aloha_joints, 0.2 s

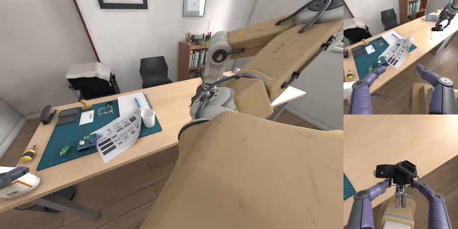R joints 55 141 -63 139 -67 2 -91, 82 -595 152, 5 -28 -96, -98 -18 0, 45, tips 0 -30 146, 0 31 146. L joints 142 21 -126 115 -1 13 -148, 375 -49 329, 14 -81 -58, -99 -16 -1, 67, tips 0 42 146, 0 -42 146. Torso joints 395. Camera 60 -80 531, 27 -69 -67, -93 -36 0
[2.484, 0.375, -2.204, 2.001, -0.021, 0.227, -2.575, 0.53, 0.000, 0.042, 0.146, 0.000, -0.042, 0.146, 0.959, 2.455, -1.099, 2.430, -1.177, 0.031, -1.592, 0.35, 0.000, -0.030, 0.146, 0.000, 0.031, 0.146, 0.395]

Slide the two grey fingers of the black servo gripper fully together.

[2.485, 0.375, -2.204, 2.001, -0.021, 0.227, -2.574, 0.54, 0.000, 0.042, 0.146, 0.000, -0.042, 0.146, 0.991, 2.418, -1.218, 2.428, -1.146, -0.070, -1.611, 0.24, 0.000, 0.004, 0.131, 0.000, -0.017, 0.122, 0.395]
